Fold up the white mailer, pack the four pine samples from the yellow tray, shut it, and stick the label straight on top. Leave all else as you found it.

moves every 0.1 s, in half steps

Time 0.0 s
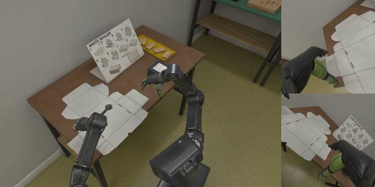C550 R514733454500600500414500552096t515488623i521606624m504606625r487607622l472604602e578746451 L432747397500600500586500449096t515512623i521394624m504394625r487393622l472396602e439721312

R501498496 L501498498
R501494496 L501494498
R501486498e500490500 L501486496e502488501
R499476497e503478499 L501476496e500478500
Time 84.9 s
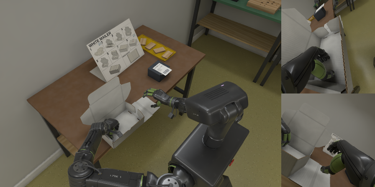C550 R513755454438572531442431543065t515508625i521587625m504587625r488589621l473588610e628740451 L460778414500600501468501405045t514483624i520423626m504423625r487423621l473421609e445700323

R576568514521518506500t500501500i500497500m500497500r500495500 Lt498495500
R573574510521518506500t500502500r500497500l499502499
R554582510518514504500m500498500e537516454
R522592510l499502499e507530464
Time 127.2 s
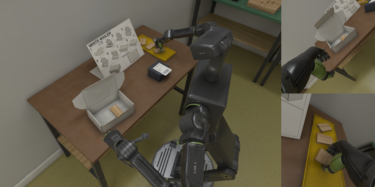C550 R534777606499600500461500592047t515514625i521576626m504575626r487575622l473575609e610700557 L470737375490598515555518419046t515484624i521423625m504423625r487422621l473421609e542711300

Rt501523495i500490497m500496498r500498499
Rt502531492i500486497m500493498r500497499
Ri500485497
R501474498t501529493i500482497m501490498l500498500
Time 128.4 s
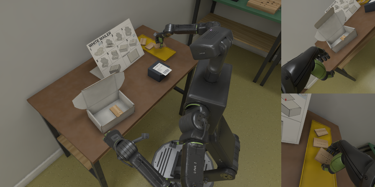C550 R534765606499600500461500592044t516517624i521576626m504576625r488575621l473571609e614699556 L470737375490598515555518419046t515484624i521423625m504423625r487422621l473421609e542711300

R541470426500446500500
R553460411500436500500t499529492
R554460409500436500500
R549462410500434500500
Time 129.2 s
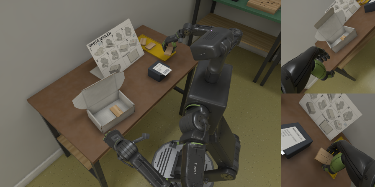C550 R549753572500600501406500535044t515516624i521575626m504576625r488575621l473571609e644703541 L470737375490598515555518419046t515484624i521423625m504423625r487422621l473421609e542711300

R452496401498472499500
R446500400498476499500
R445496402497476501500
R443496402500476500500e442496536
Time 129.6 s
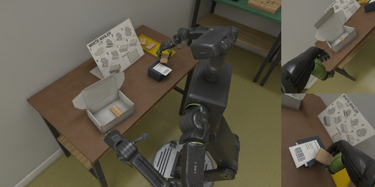C550 R538752548500600500401500511044t515516624i521575626m504576625r488575621l473571609e637700546 L470737375490598515555518419046t515484624i521423625m504423625r487422621l473421609e542710300

R440494405500478500500
R435494405500478500500
R434498402498476499500
R438500404498476499500
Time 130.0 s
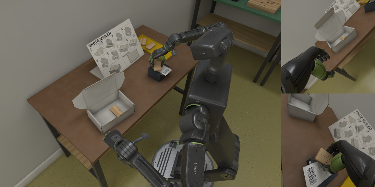C550 R524751527501600500400501494044t515516624i521575626m504576625r488575621l473571609e619699555 L470737375490598515555518419046t515484624i521423625m504423625r487422621l473421609e542711300

R443500408499478502500
R446502405499478502500e393488517
R448504401499478502500e385488510
R444504404499478502500e379488499
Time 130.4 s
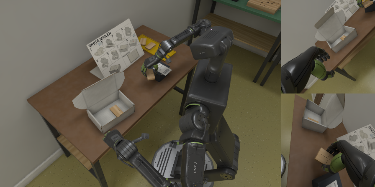C550 R512752506500600500403500477044t515516624i521575626m504576625r488575621l473571609e595697559 L470737375490598515555518419046t515484624i521423625m504423625r487422621l473421609e542710300

R442508405500478500500
R434504413500480500500
R430502418499482502500
R426498425499486502500t502529493r500497500
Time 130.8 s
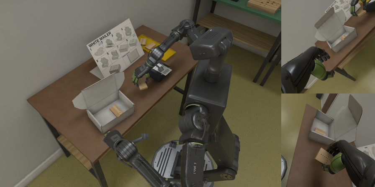C550 R497753487501600500407501463044t515516624i521575626m504576625r488575621l473571609e568696555 L470737375490598515555518419046t515484624i521423625m504423625r487422621l473421609e542711300

R421498425499486502500e395494454
R418498428499486502500e401492446
R416498428499484502500
R418502428499484502500
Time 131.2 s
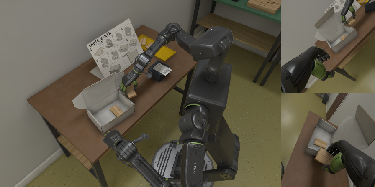C550 R482753473501600500411501454044t515516624i521575626m504576625r488576622l473571609e546695543 L470737375490598515555518419046t515484624i521423625m504423625r487422621l473421609e542711300

R419502427499486502500
R421500427499486502500
R422500428499486502500
R421498427499486502500e435510411
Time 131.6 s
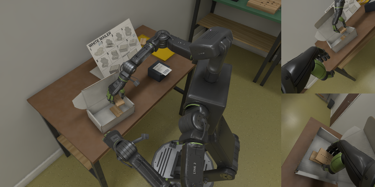C550 R461754454501600500418501443044t515516624i521575626m504576625r488576622l473571609e530698526 L470737374490598515555518419046t515484624i521423625m504423625r487422621l473421609e542711300

R420502429499486502500e440510403
R431526440499488502500
R447556452499490502500
R471586476r500496499
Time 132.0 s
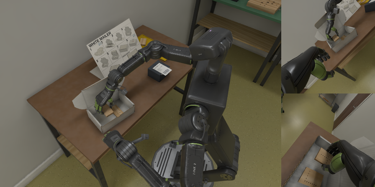C550 R446761440502600500424501436044t515516624i521575626m504576625r488576622l473571609e520703507 L470737374490598515555518419046t515484624i521423625m504423625r487422621l473421609e542711300

R490600498
R501578509
R503542508
R503514503
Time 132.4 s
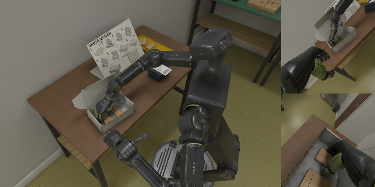C550 R445777439501600500424500435044t515516624i521575626m504575625r487575622l473571609e520713503 L470737375490598515555518419046t515484624i521423625m504423625r487422621l473421609e542711300

R504506501
hold
R502500501
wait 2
Rt501522495i499487497m500493498r501497500
Rt500508499i500496499m500498499r500499500
Rt500499500i500501500m500501500r500501500l500501500
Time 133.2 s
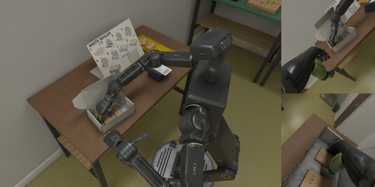C550 R445777439500600500424500435045t516516624i521575626m504575625r488575622l473571609e520714503 L470737375490598515555518419046t515484624i521423625m504423625r487422621l473421609e542711300

Rt500497500i500504500m500504500r500504500l500504500
Rt500496500i500505500m500505500r500506500l500506500
Rt500492500i500511500m500510500r500510500l500515500
Rt499494500i500511500
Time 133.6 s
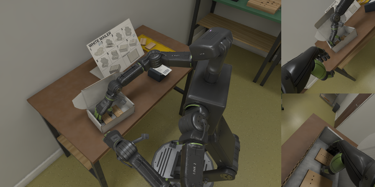C550 R445778439501600500424500435059t516509624i521583626m504582625r488583622l473582610e520714503 L470737375490598515555518419046t515484624i521423625m504423625r487422621l473421609e542711300

Rt499497500i500510500m500508500
Ri500504499
Rt500501500i500498500m499504500
R504490501i500496500
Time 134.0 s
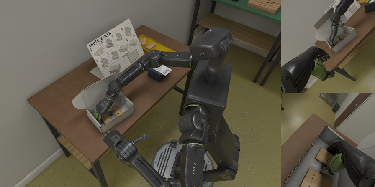C550 R445778439501600500424500435065t515508624i521588625m504587625r488586622l473587609e520714503 L470737375490598515555518419046t515484624i521423625m504423625r487422621l473421609e542711300

R504450501e497466507
R505408504m500499500e496442516
R511390511m501497500e502438524
R525398520l500501500e508440535
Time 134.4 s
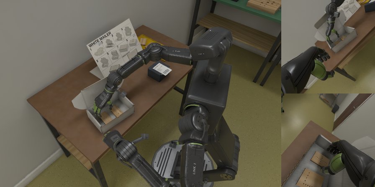C550 R446759440500600500424500435063t515508624i521586625m504587625r488586622l473587609e520704507 L470737374490598515555518419046t515484624i521423625m504423625r487422621l473421609e542711300

R548434544500506500500m500498500e524454562
R572468564500510500500
R582488576500512500500
R586498579501512498500t500499500i500501500m500501500r500501500
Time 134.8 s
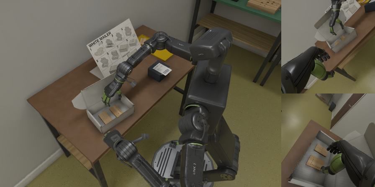C550 R461753454499600500419499441063t515508624i521586625m504586625r488586622l473588609e528697524 L470737375490598515555518419046t515484624i521423625m504423625r487422621l473421609e542711300

R584502577501510498500
R582502576501510498500l500501500e573492579
R584502577499510497500e578490572
R584500577498510499500
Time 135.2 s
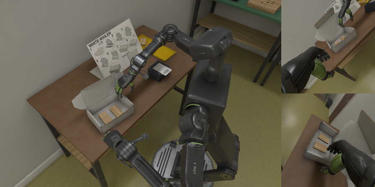C550 R478753470500600499415500448064t515507624i521586625m504587625r488587622l473589609e544695541 L470737375490598515555518419046t515484624i521423625m504423625r487422621l473421609e542711300

R585500575500510500500
R585498575501512498500t500499500i500501500m500501500r500501500
R582498572501510498500
R579498573501510498500
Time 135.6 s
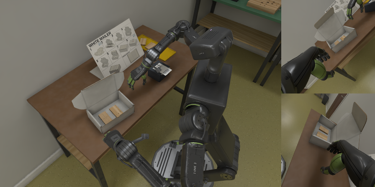C550 R496753486499600499411499455065t515507624i521587625m504587625r487588622l473589609e565696554 L470737375490598515555518419046t515484624i521423625m504423625r487422621l473421609e542711300

R575496579501512498500
R570492586501514498500
R566492591501514498500
R562494592501516498500
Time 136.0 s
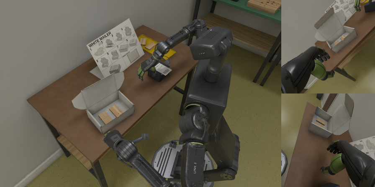C550 R511752505500600500407500464066t515507624i521587625m504587625r487588622l473589609e591697559 L470737375490598515555518419046t515484624i521423625m504423625r487422621l473421609e542711300

R558496595500516500500
R555498593500516500500
R556500596501518498500
R558502597501518498500
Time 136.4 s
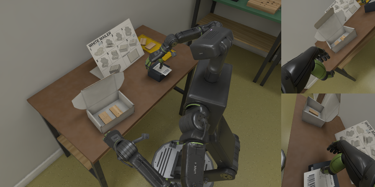C550 R523752525500600500403500477066t515507624i521587625m504587625r487588622l473589609e616698556 L470737375490598515555518419046t515484624i521423625m504423625r487422621l473421609e542711300

R558502595500516500500e590510466
R560500597500516500500e580514464
R558498595501516498500e565516465
R558496597501518498500
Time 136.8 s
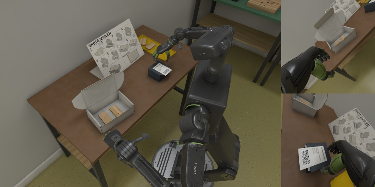C550 R536751546500600499401500489066t515507624i521587625m504587625r487588622l473589609e633701549 L470736375490598515555518419046t515484624i521423625m504423625r487422621l473421609e542711300

R556498596500518500500
R555500593500516500500
R548500593501516498500e523506483
R537506595501520498500e507510494
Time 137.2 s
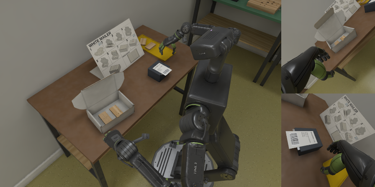C550 R547752566500600499400500502066t515507624i521587625m504587625r487588622l473589609e642702543 L470737375490598515555518419046t515484624i521423625m504423625r487422621l473421609e542711300

R507512601500526500500
R476516602501532498500
R448522598503534499500
R432524590503534499500
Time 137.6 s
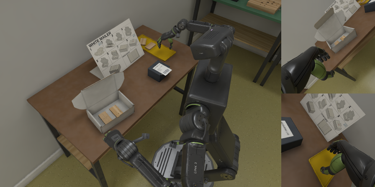C550 R542756588500600499403500525066t515507624i521587625m504587625r487588622l473589609e634701548 L470737375490598515555518419046t515484624i521423625m504423625r487422621l473421609e542711300

R430524589502534501500
R436522591502532501500
R438518592502534501500
R438516590502534501500
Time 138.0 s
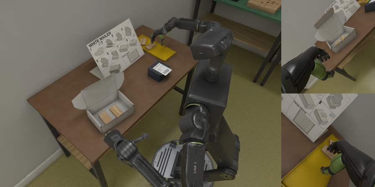C550 R528761608500600498412501548066t515507624i521587625m504587625r487588622l473589609e614699556 L470737375490598515555518419046t515484624i521423625m504423625r487422621l473421609e542711300

R439514588502534501500
R442512581503532499500
R461506547503520499500
R484502515
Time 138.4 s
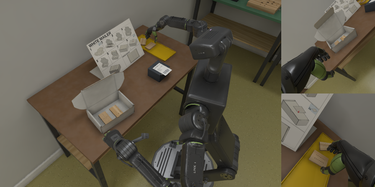C550 R519763622501600499422501563066t515507624i521587625m504587625r487588622l473589609e594700559 L470737375490598514555517419046t515484624i521423625m504423625r487422621l473421609e542711300

R498498499
hold
hold
hold
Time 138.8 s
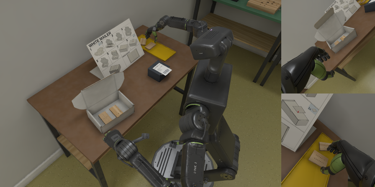C550 R519763622500600499422501563066t515507624i521587625m504587625r487588622l473589609e594700559 L470737375490598515555518419046t515484624i521423625m504423625r487422621l473421609e542711300

R502542501
R504582501e480520497
R504572501
R502536501
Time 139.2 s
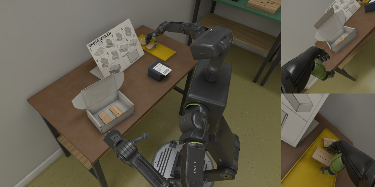C550 R519776622500600499422501563066t515507624i521587625m504587625r487588622l473589609e590703559 L470737375490598515555518419046t515484624i521423625m504423625r487422621l473421609e542711300

R503514499
hold
R501498498
Rt500506500i500494500m500494500r500494500l500496500
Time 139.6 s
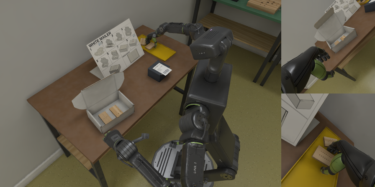C550 R519777622500600499422501563066t515507624i521587625m504587625r487588622l473589609e590704559 L470737375490598515555518419046t515484624i521423625m504423625r487422621l473421609e542711300

Rt500512500i500488500m500488500r500488500l500489500
Rt500512500i500488500m500488500r500488500
Rt500511500i500490500m500489500r500490500l499490500
Rt500506499i500497499m500501500r500497500l499497500
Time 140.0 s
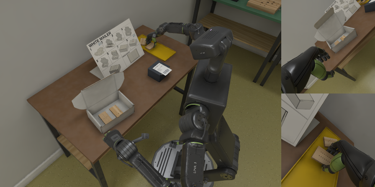C550 R519777622500600499422500563047t515515625i521577626m504577625r487576622l473578609e590704559 L470737375490598515555518419046t515484624i521423625m504423625r487422621l473421609e542711300

Rt501518497i500493499m500499499
Rt502529493i499488498m500497499r500497499
Ri499487498m500495499
R503490499t501529493i499483497m500491499l500497500
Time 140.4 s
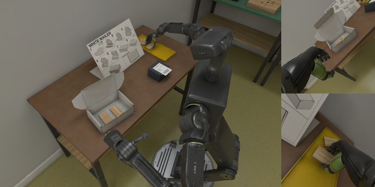C550 R519777622500600499422501563045t516518624i521578625m504578625r487577622l472577609e590704559 L470737375490598515555518419046t515484624i521423625m504423625r487422621l473421609e542711300

R502452501t501527493m501490498
R501416503t500527493m501491498
R500432500t500528493
R501472496
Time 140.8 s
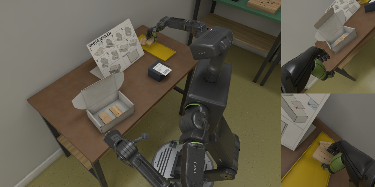C550 R519765623500600500422501563044t516518624i520577625m504577625r487576621l472574609e593700559 L470737375490598515555518419046t515484624i521423625m504423625r487422621l473421609e542711300

hold
R500498500
R505496493499498502500
R528490459499486502500
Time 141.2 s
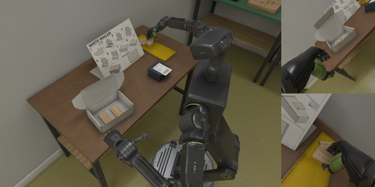C550 R520765621500600499421500562044t516518624i520577625m504577625r487577621l472574609e594700559 L470737375490598514555517419046t515484624i521423625m504423625r487422621l473421609e542711300

R554482424502474501500
R567474408502468501500
R564470404500466500500
R562474404498464499500
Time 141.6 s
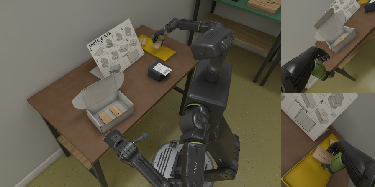C550 R533760602500600501409499542044t516518624i520577625m504577625r487577621l472574609e617699556 L470737375490598515555518419046t515484624i521423625m504423625r487422621l473421609e542711300

R562476404498464499500e588510465
R561474401498466499500e586514460
R559472400498466499500e578518457
R547472398498464499500
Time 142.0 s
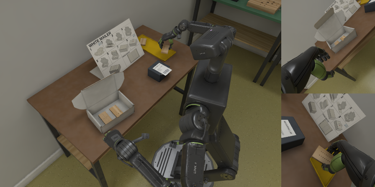C550 R546755581500600501402500517044t516518624i520577625m504577625r487577621l472574609e636702547 L470737375490598515555518419046t515484624i521423625m504423625r487422621l473421609e542711300

R531478396498464499500
R496484392496470499500t499528493i500483497
R466488393496478499500
R447494397498482499500
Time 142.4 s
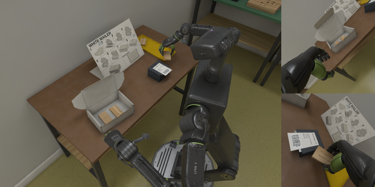C550 R544752559500600500400500497044t515518624i521577625m504577625r487577621l472574609e641702543 L470737375490598515555518419046t515484624i521423625m504423625r487422621l473421609e542711300

R439498400498482499500e460500526
R439498400498482499500
R442496403500482500500
R445498402500482500500
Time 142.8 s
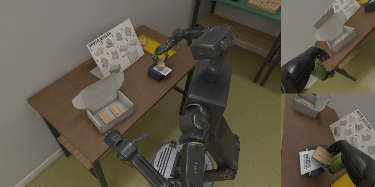C550 R531751537500600500401501484044t514517624i521577625m504577625r487577621l472574609e631700550 L470737375490598515555518419046t515484624i521423625m504423625r487422621l473421609e542711300

R442498403499484502500
R443498402497484501500
R444498404498482499500
R445500407500482500500
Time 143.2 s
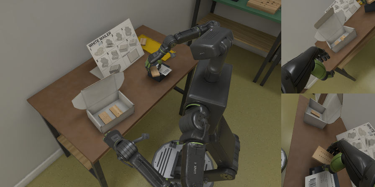C550 R519751517501600500404501471044t514517624i521577625m504577625r487577621l472574609e612698557 L470737375490598515555518419046t515484624i521423625m504423625r487422621l473421609e542711300

R444502406500482500500
R442504403499484502500e380488506
R441508407499484502500e379488497
R434506413499484502500e377492486
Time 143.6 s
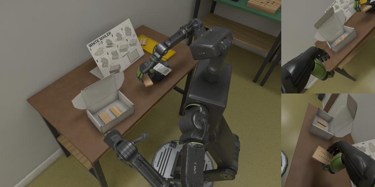C550 R505753496501600500409500459044t514517624i521577625m504577625r487577621l472574609e586696559 L470737375490598515555518419046t515484624i521423625m504423625r487422621l473421609e542711300

R428504419500486500500e377496475
R419500425499488502500e381498464
R416500428499490502500e388500456
R415500430499490502500e394500447
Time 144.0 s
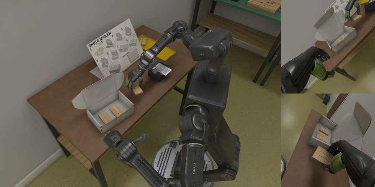C550 R487754479501600500412501452044t514517624i521577625m504577625r487577621l472574609e560695551 L470737375490598515555518419046t515484624i521423625m504423625r487422621l473421609e542712300

R415498431499488502500
R413498431499488502500
R415500430499490502500
R417498430499490502500t502528493i500484497m500492498r501496499
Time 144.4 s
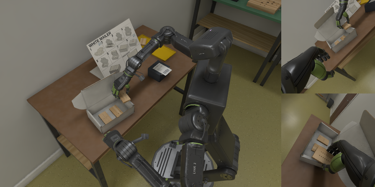C550 R468754464501600500417501444044t514517624i521577625m504577625r487577621l472574609e539696537 L470737375490598515555518419046t515484624i521423625m504423625r487422621l473421609e542711300

R418496433499488502500e428506419
R420496434499488502500e436504416
R420498434501490503500
R425516438501490503500
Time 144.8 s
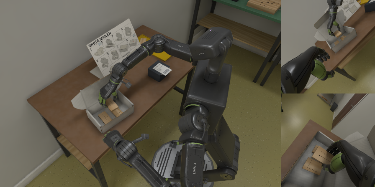C550 R451755448501600500422501437044t515517624i521577625m504577625r488577621l472574609e525698519 L470737374490598515555518419046t515484624i521423625m504423625r487422621l473421609e542711300

R434538447499492502500
R459572467
R485592488499498504500
R499576502
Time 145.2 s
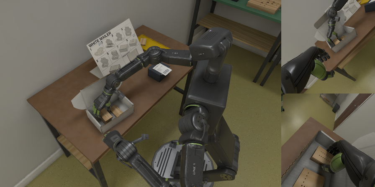C550 R443771441501600500424501435044t515517624i521577625m504577625r488577621l472574609e519709505 L470737374490598515555518419046t515484624i521423625m504423625r487422621l473421609e542711300

R500542504e498518489
R501518503e495504490
R501506503t501522496i500488498m500494499r500497500e500504496
Rt500507499i500496500m500498500r500499500
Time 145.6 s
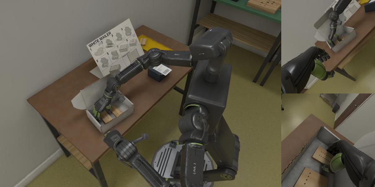C550 R443775442500600500424500435045t515517624i521577625m504577625r488577621l472574609e519711504 L470737375490598515555518419046t515484624i521423625m504423625r487422621l473421609e542711300

R501498503t500499500i500501500m500501500r500501500l500501500
Rt500497500i500503500m500503500r500503500l500504500
Rt500496500i500505500m500505500r500505500l500506500
Rt500491500i500510500m500510500r500509500l500511500
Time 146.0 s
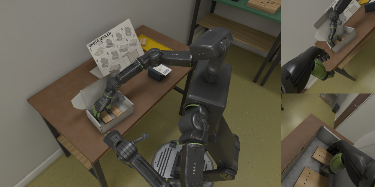C550 R443775442500600500424500435052t515513624i522581626m504581625r488581621l472578609e519712504 L470737375490598515555518419046t515484624i521423625m504423625r487422621l473421609e542711300

Rt500493500i500506500m500506500r500506500
Rt500496500m500503500l501505500
R504490501l500503500
R502452501
